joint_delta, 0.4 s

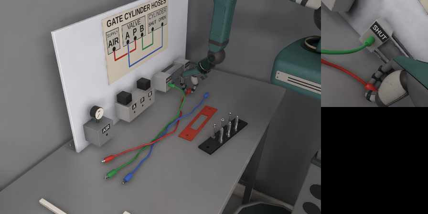R joints -3 65 112 -35 -8, 555 36 14, 3 -8 -100, 99 16 1, 12, tips 16 35 123, 21 61 124, 4 63 124. Torso joints 860. Base. Camera -176 992 713, 58 -60 -55, -72 -69 0

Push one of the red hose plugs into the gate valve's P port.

R501496505503498488t502524490i499484494m500491497
